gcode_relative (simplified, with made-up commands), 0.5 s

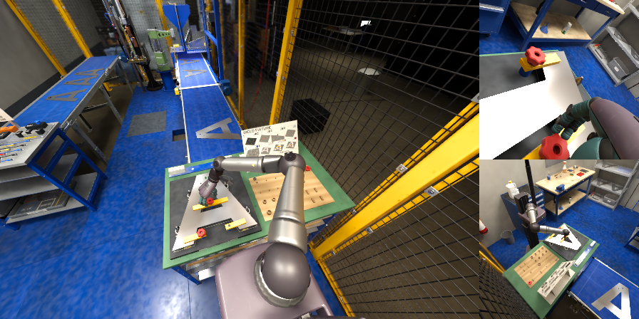R 499 154 93, 1 -1 -100, -48 88 -1, 48, tips 15 15 124, 24 78 126, 7 78 125, -10 41 65, -22 39 59. Base. Camera 20 129 896, 66 -20 -72, -29 -96 0

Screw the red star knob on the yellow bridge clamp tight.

G91 G1 X-0.5 Y0.1 Z0.4 A-0.2 B0.1 C59.8 S47.7
M100 (ring) 0.0 -1.0 1.1
M100 (little) 0.9 -0.3 1.1
